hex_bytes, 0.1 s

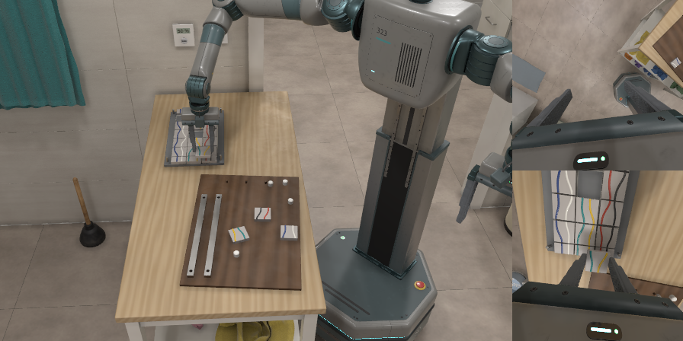R -198 1181 1516, 0 100 0, 100 0 2, 54. L 482 785 724, 0 100 0, -73 0 68, 128. Base. Camera 1262, 0 65 76, 100 0 0

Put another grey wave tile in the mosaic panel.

97C7B2806800800800A36800800800800800800000800800800
